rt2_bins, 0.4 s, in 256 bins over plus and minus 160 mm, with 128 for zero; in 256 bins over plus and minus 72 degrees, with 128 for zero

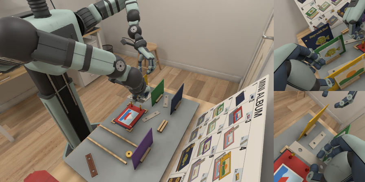R 474 -26 78, -21 -7 -98, 18 98 -11, 8, tips 14 24 91, 15 52 92, 5 37 54, -8 36 48. L 441 132 124, -4 -42 -91, -99 16 -3, 30, tips 12 -18 104, 18 -61 106, 4 -61 106, -11 -61 102. Base. Camera 709 -464 534, -37 68 -63, 91 42 -8

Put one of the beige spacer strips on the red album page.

0 126 130 120 128 128 129 255 128 128 128 128 128 128 128 128 128 128 128 128 128 128 128 128 128 128 160 128 128 128 128 128 128 128 128 128 128 128 128 128 128 128
